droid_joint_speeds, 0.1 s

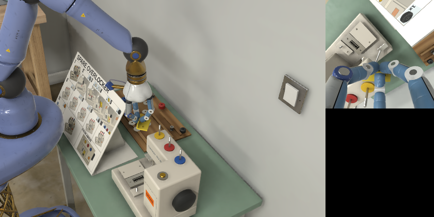R joints 55 17 12 115 -5 47 -45, 350 -287 248, 2 -3 -100, 100 8 2, 4, tips 0 -10 145, 7 4 144, -10 6 146. Torso joints 572. Base. Camera -289 -1026 1037, 57 56 -61, 72 -69 4

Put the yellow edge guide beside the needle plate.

[0.10, -0.09, -0.23, 0.17, 0.05, -0.12, 0.35, 1.00, 0.000, 0.000, 0.000, 0.000, 0.000, 0.000, 0.000, 0.000, 0.000, 0.000, 0.000, 0.000, 0.00]
